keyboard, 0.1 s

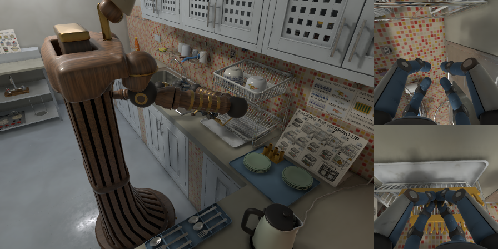R 185 835 1406, 46 84 27, 16 -38 91, 5, tips 0 -12 178, 12 0 177, -1 13 177, -14 2 178. L 20 755 1690, 80 30 52, 14 74 -65, 36, tips 0 28 179, 27 0 178, 0 -27 178, -28 0 179. Base. Camera 980, 0 54 84, 100 0 0

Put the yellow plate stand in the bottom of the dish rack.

R> d19 f4 w14 x5 L> x1
